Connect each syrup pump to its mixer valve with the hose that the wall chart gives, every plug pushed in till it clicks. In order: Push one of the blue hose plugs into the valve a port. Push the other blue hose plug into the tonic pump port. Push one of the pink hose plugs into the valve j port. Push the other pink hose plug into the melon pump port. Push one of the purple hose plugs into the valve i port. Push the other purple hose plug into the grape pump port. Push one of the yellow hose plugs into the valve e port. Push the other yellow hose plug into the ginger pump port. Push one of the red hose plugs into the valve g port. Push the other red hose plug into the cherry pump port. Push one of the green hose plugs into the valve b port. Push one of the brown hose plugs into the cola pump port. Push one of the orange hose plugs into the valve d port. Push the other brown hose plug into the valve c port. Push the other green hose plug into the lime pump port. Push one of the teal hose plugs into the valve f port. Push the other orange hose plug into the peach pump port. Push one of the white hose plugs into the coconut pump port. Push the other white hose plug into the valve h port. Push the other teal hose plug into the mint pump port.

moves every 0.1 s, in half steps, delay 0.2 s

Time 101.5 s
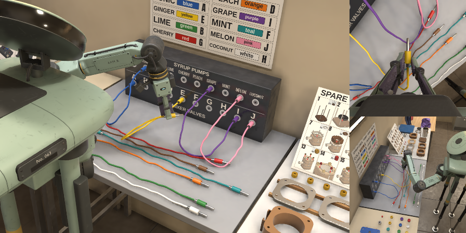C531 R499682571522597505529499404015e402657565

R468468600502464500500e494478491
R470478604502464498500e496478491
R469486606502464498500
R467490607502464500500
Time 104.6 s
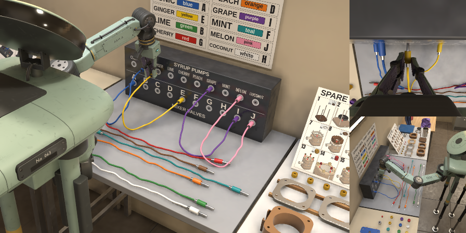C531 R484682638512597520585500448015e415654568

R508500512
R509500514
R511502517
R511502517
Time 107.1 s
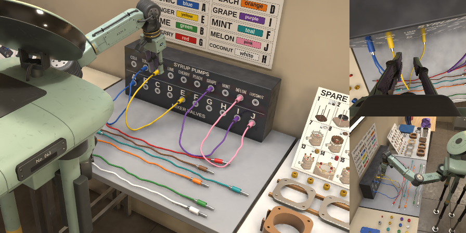C531 R491671622514598514569501428028e414648566

R529506410493536505500e498504502
R529506412495538505500e502504502
R530508408495538505500e505504503
R528508410494536507500
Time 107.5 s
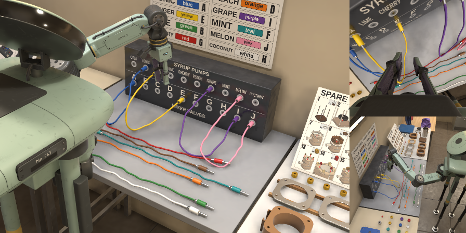C531 R498672602513599508546501411028e413649566

R530512408496538507500
R529516410497538505500
R529522414497536505500e521506507
R528528418496536507500e522502505
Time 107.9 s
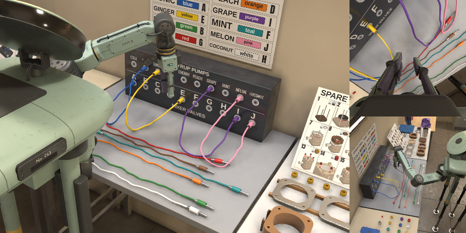C531 R504675583510599503521501402028e416650568

R526540426498538508500e518490500
R521552441499536506500e512496501
R513566458499536506500e510518508
R507578475499536506500e509538514
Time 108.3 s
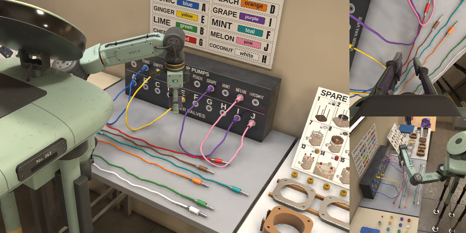C531 R509683567505600500493501400028e420649568

R504584489501536506500e507546516
R501580496501532504500e503544513
R500560500500520502500e498532508
R500540502500510500500
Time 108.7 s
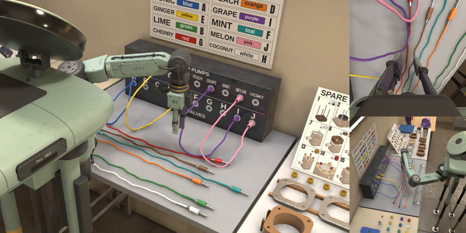C531 R510701563500600500467500406028e421658571

R500520500
hold
hold
hold
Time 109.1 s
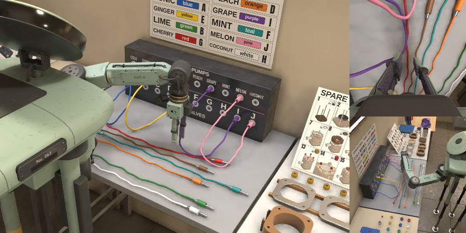C531 R510707563500600500463500407028e421661572

hold
R484514509500498502488
R468530514
R466542513
R476546509
R489544504
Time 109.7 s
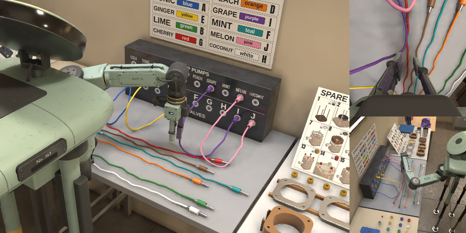C531 R506711565500600500464500407021e416665571

R498536502e494512501
R500524500
R500516500
R500508500
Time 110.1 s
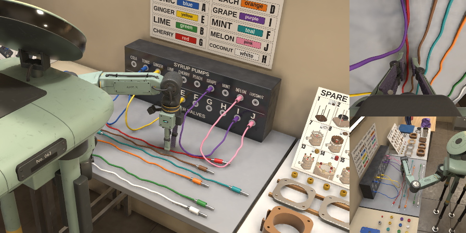C531 R503720566499600500464499407016e414669572

hold
R500500500500498500484
hold
hold
